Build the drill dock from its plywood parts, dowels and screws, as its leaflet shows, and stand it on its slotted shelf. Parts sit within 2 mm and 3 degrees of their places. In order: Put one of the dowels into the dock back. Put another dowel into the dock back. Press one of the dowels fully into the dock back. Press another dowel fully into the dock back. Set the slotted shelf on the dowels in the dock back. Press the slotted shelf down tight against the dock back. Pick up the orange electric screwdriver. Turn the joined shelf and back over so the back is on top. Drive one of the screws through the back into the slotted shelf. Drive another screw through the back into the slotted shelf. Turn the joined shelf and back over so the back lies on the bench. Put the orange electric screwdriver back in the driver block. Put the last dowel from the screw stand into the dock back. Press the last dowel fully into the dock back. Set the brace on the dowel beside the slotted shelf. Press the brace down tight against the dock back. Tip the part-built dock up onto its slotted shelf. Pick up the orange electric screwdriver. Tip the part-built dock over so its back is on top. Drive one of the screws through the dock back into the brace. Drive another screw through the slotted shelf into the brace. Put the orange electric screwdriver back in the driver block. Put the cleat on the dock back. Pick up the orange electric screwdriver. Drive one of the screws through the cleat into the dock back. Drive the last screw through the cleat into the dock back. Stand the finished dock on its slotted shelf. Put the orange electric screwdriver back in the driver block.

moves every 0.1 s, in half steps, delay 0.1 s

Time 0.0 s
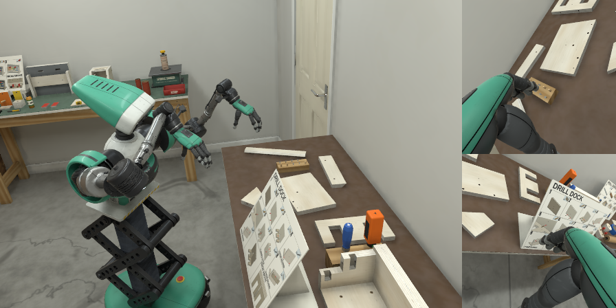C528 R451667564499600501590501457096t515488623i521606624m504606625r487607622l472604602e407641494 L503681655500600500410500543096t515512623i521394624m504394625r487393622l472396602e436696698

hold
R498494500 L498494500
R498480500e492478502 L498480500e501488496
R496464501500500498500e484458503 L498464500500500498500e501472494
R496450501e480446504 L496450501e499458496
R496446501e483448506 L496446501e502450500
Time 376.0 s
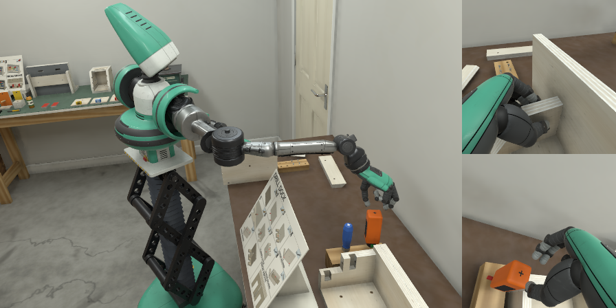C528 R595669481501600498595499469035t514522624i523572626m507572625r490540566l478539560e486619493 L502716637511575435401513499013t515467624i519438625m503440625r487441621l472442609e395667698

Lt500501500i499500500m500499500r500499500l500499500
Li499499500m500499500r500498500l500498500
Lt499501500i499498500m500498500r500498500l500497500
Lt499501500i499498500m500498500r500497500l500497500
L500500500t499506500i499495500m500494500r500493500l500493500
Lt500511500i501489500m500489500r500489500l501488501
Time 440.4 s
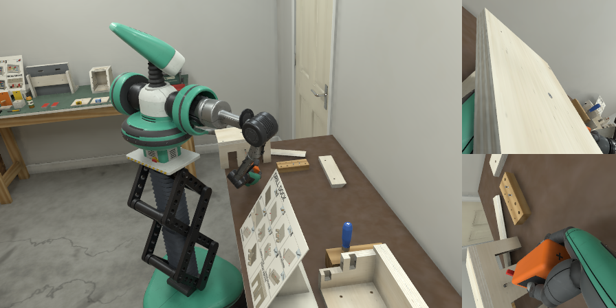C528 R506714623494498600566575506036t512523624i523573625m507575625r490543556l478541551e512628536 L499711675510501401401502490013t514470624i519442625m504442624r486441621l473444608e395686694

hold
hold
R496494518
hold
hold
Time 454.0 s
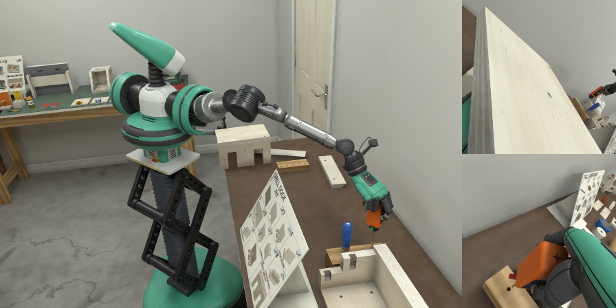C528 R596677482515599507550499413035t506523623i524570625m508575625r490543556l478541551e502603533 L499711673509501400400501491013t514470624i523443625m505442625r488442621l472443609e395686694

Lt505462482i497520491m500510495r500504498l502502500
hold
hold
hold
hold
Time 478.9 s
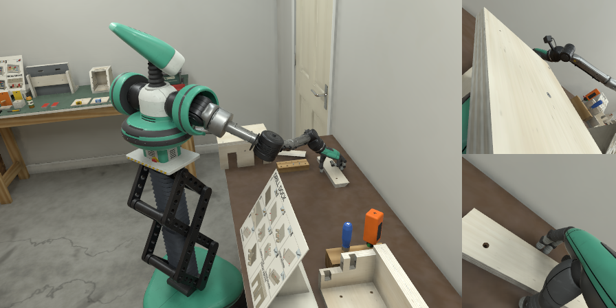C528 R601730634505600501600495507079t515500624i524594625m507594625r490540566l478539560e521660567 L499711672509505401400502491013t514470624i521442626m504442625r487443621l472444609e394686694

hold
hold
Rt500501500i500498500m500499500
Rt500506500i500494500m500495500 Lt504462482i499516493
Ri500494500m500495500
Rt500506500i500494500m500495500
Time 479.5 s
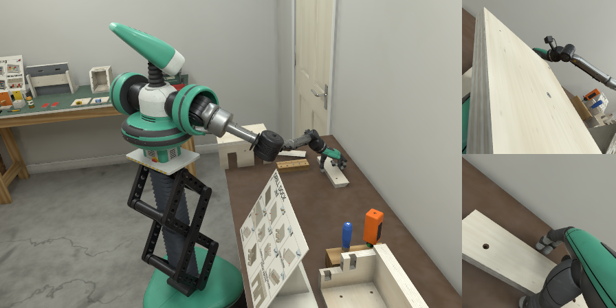C528 R601730634506600503599494509076t515501624i524592625m506592625r490540566l478539560e521660567 L499711672509505401400502491013t514470624i522442626m504442625r487443621l472444609e394686694

Rt500505500i500494500m500495500
Rt500505500i500494500m500495500 Li498515494
Rt500505500i500494500m500495500
Rt500500501i500500501m500495500
Rt500502500i500499500m500499500
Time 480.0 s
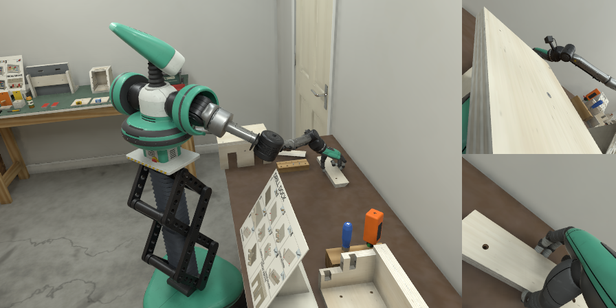C528 R602730634506600503599494509061t515508624i524584625m506584625r490540566l478539560e521660567 L499711672509505401400502491013t514470624i523442625m504442625r487443621l472444609e394686694

Rt501507500i500497500m500499500r500500499l500500499
Rt501513499i499494499m500497499r500500497l501500497
hold
Rm500495500r500500497l501501497
Ri500494500m500495500r500500497l500500498
Rr500500497l500500498
Rt500511499i500492500m500496499r500500497l500500498
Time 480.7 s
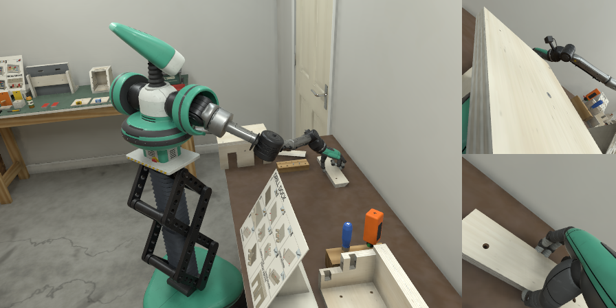C528 R601730634506600503599494509056t515511624i523583625m506582625r490540562l479540556e521660567 L499711672509505401400502491013t514470624i523442625m504442625r487443621l472444609e394686694

Rt500509499i500492499m500495499r500500497l500501498
Rt500510499l500501498
Ri499493500r500501498l500501498
Ri499495500l500501498
R500496500
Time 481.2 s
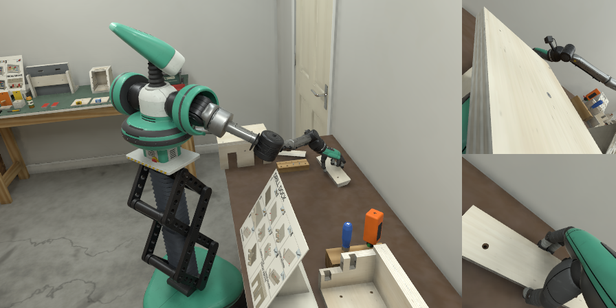C528 R601730634506600503599494509051t514513624i524579625m507578625r491540557l478541552e521660567 L499711672509505401400502491013t514470624i523442625m504442625r487443621l472444609e394686694

R500492500t502511499m500498500r499501499
R501490498
R499488497
Rt501511499r500502499
R500494500
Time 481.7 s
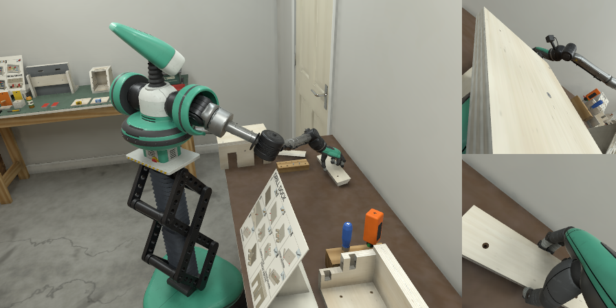C528 R602728634506600503599494509051t515513624i524579625m507578625r490542556l478542551e522659566 L499711672509505401400502491013t514470624i523442625m504442625r487443621l472444609e394686694

hold
hold
R500496500
R500484500
R500468500 Lr502507497l502502500
R500460500
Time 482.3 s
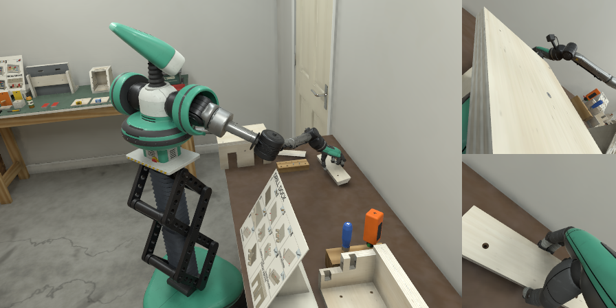C528 R602727634506600503599494509051t515513624i524579625m507578625r490543556l478542551e522659566 L499711672509505401400502491013t514470624i523442625m504442625r487443621l472444609e394686694

R498460499
R500464500
R500470500
R500482500
hold
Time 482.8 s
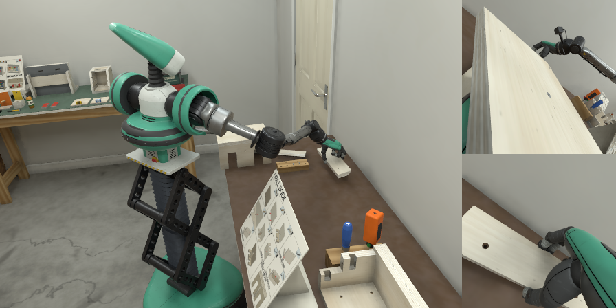C528 R602718634506600503599494509050t515513624i524579625m507578625r490543556l478542551e523655563 L499711672509505401400501491013t514470624i523442625m504442625r488443621l473443609e394686694

hold
R500480513500508500500
R499460530500516500500
R499444546502522501500
R497436554502526501500
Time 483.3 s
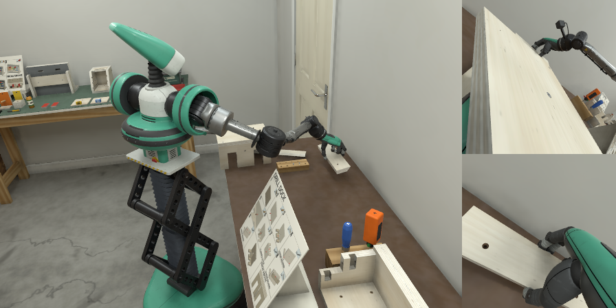C528 R601713637506600502600494504050t515513624i524579625m507578625r490543556l478542551e524655566 L499711672509505401400501491013t514470624i523442625m504442625r488443621l473443609e394686694

R493432558502528501500
R487436558502528501500
R477442555502530501500e513488563
R468450551502530501500e514476557
R456458548502530501500e513472550
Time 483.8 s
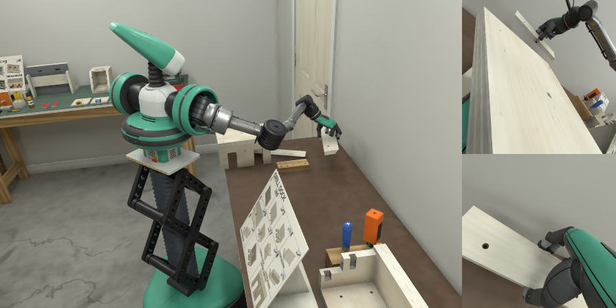C528 R598697652504600503597497478050t515513624i524579625m507578625r490543556l478542551e526655582 L499711672509505401400501491013t514470624i523442625m504442625r488443621l473443609e394686694

R446464546501530503500e508472545 Lr500506497l500503499
R436474543503530503500e505476542
R429480540504528502500e505478537
R423488538502528501500e502478534
R421492534501528503500e502474538
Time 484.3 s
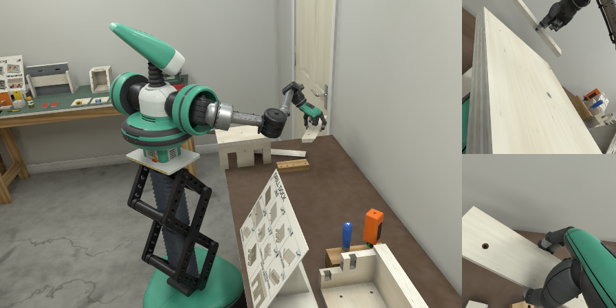C528 R583689664504600504588499452050t515513624i524579625m507578625r490543556l478542551e528648594 L499711672509505401400502491013t514470624i523442625m504442625r487443621l472444609e394686694

R419492533503528503500e501470540
R419494533503526503500e500470539
R420494532503526503500e497470540
R420496532503526503500e495464544
R420494532503528503500e494450548
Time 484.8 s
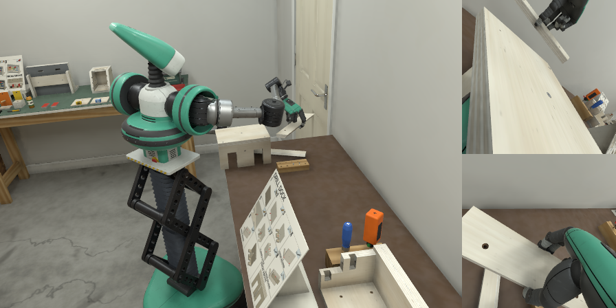C528 R561687673504600505572501431050t515513624i524579625m507578625r490543556l478542551e528641604 L499711672509505401400502491013t514470624i523442625m504442625r487443621l472444609e394686694

R418494531502528505500e491446549
R417492528502528505500e487450549
R416492525503528503500e483454547
R418490522503528503500e482460540
R415490518502528505500e481470537
